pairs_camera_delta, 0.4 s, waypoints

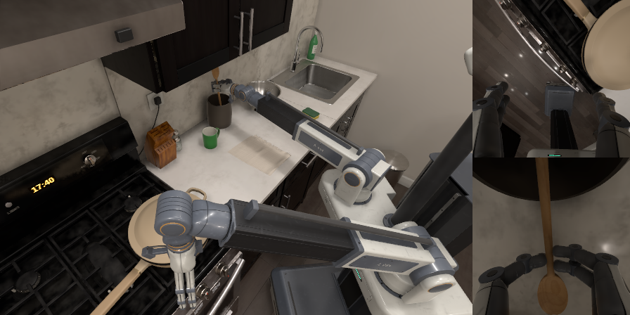R -111 -405 1427, -67 -39 63, -74 46 -49, 6, tips 0 -14 129, 12 9 130, -12 9 130. L -117 278 641, -2 72 69, -11 -69 72, 126, tips 0 75 145, 12 -74 147, -12 -74 147. Camera 952, 2 -72 -69

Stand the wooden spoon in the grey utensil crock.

R: position x=+0 y=+32 z=+29 rotation rx=-0.1 ry=+0.1 rz=-0.1 grip=-6 thumb thumb_x=+0 thumb_y=+5 thumb_z=-2 index index_x=+0 index_y=-6 index_z=-3 middle middle_x=+0 middle_y=-5 middle_z=-2
